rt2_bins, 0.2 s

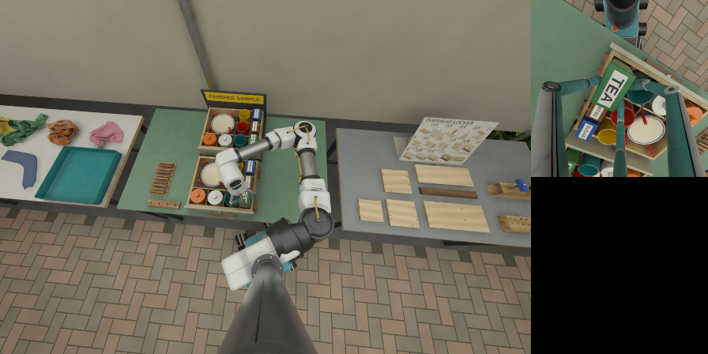R 315 -19 171, -1 -1 -100, 53 85 -2, 46, tips 0 -43 198, 18 13 197, -18 14 197. Base. Camera 39 -23 1083, 33 -16 -93, -44 -90 0

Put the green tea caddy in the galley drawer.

0 128 127 124 128 128 128 210 128 128 128 128 128 128 128 128 128 128 128 128
